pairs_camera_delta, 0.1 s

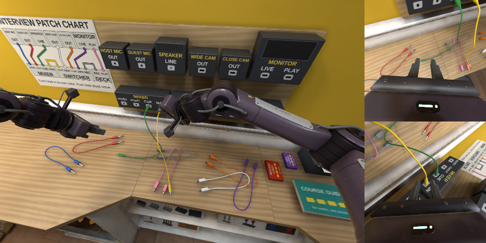R -68 -36 609, -52 0 86, -71 -55 -43, 26. L -313 31 587, 30 25 92, 85 37 -38, 28. Base. Head -2 44. Camera 658, 0 -72 -70

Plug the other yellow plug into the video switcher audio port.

R: position x=+7 y=+12 z=-13 rotation rx=+2.0 ry=-2.5 rz=-6.7 | L: position x=+0 y=+0 z=+0 | base forward=+0 left=+0 turn_left=+0.0
